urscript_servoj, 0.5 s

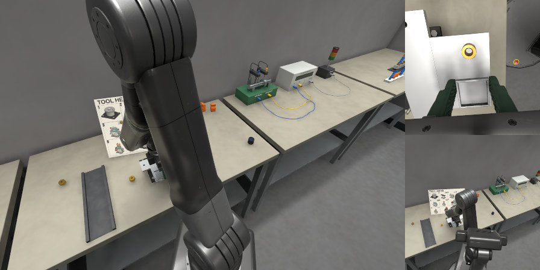R joints -52 27 114 0 39 -74, 318 228 139, 0 0 -100, -80 -60 0, 46. Torso joints 539. Base. Camera -87 13 736, 72 10 -68, 14 -99 0
servoj([-0.9136, 0.4719, 1.9921, -0.0013, 0.6793, -1.3002])
rq_move(148)
set_torso([0.539])
set_base([0.000, 0.000, 0.0000])

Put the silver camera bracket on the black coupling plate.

servoj([-0.8908, 0.5119, 1.9186, -0.0058, 0.7078, -1.3195])
rq_move(171)
set_base([0.000, 0.000, -0.0003])
